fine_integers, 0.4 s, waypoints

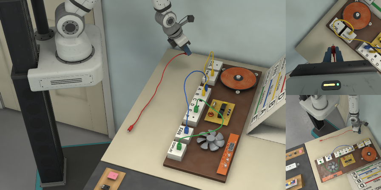R 543 45 145, 44 11 -89, 32 -95 4, 13. Base. Camera 227 -1627 1399, 5 75 -66, 99 -10 -4
54253,4468,14472,-29775,-5016,-7293,1268,0,0,0

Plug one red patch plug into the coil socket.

58013,4509,16780,-31270,1253,-4014,0,-21,-1,-3
